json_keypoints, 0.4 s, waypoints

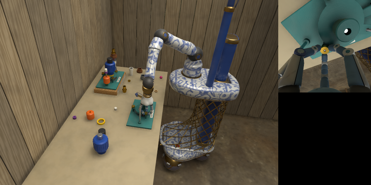R 374 356 73, 0 0 -100, -85 -52 0, 22, tips 0 -19 147, 17 10 147, -16 9 147. Base. Camera 293 1491 1042, 10 -81 -57, -99 -14 3
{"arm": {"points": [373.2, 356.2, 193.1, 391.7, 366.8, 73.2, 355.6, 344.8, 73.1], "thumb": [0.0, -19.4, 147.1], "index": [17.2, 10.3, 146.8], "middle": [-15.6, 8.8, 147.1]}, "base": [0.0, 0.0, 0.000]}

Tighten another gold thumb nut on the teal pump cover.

{"arm": {"points": [373.1, 356.3, 193.0, 385.4, 358.5, 73.0, 361.4, 353.0, 73.0], "thumb": [0.0, -9.7, 141.9], "index": [5.9, 3.6, 140.1], "middle": [-4.1, 2.0, 140.1]}, "base": [0.0, -0.4, 0.000]}
